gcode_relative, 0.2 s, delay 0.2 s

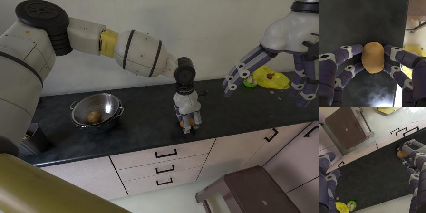R 649 -187 1181, 0 0 -100, -9 100 0, 202, tips 29 -117 235, 29 116 235, -29 116 235, -29 -116 235. L 691 50 880, 10 -16 -98, -85 -53 0, 55, tips 29 41 235, 29 -40 235, -29 -38 234, -29 39 234. Camera 150 28 1454, 71 25 -66, 34 -94 0

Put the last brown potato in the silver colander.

T2 G91 G1 X-0.5 Y0.3 Z4.4 A0.0 B0.0 C0.0 S38.7
T2 M100 (thumb) 0.0 -10.0 -2.6
T2 M100 (index) 0.0 14.3 -3.6
T2 M100 (middle) 0.0 7.8 -3.6
T2 M100 (ring) 0.0 -7.4 -3.2
